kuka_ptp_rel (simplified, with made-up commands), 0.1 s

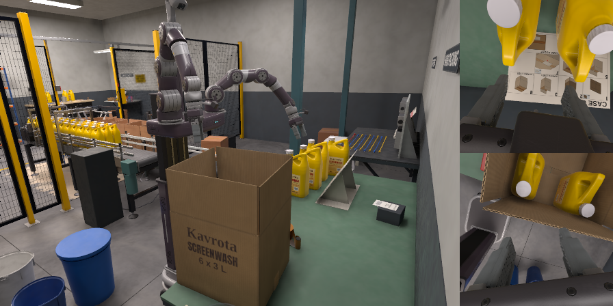R joints 23 1 20 127 1 24 126, 333 -303 543, 13 -5 -99, 50 -86 11, 60. L joints 47 53 25 62 42 31 90, 487 537 392, 43 -5 -90, 13 99 1, 75. Torso joints 980. Base. Camera 1062 -1150 806, -54 79 -29, 83 55 -3

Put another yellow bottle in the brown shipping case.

SET_base({forward -15.3, left -15.6, turn_left 0.02})
